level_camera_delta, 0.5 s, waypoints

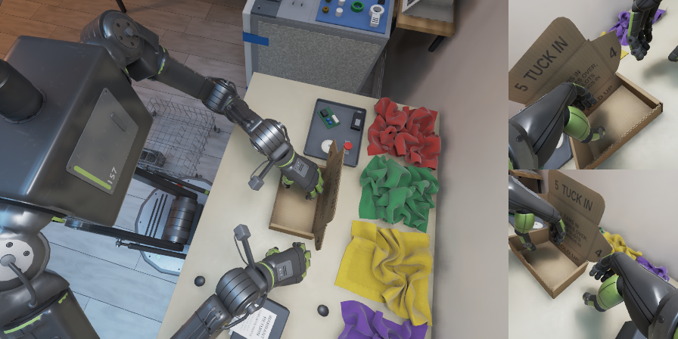R 71 705 60, 3 95 32, 99 -7 11, 36, tips 15 22 124, 21 73 125, 4 73 125, -12 73 122, -28 74 109. L 115 718 222, 3 100 -2, -90 3 44, 50, tips 15 -14 125, 21 -80 126, 4 -80 126, -12 -80 122, -27 -82 109. Base. Camera 1615, -1 93 37, 100 1 0

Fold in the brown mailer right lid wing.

R567500455565535507499t500500500i500500500m500499499r500499500l500500500 L500500501500500500501t500500500i500500500r500501500l500500500 B500500500
